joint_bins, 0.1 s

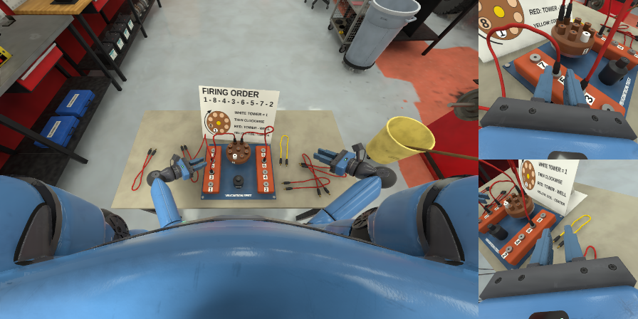R joints 53 -1 114 67 -105 109, 432 -348 220, 65 61 -44, 68 -73 0, 23. L joints 29 -10 99 70 -85 90, 450 185 102, 53 -77 -35, -82 -57 0, 23. Torso joints 806. Base. Head 0 63. Camera 94 0 832, 45 0 -89, 0 -100 0

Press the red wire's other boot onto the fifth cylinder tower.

128 128 128 128 128 128 62 129 133 129 120 116 120 75 128 128 128 128 128 128
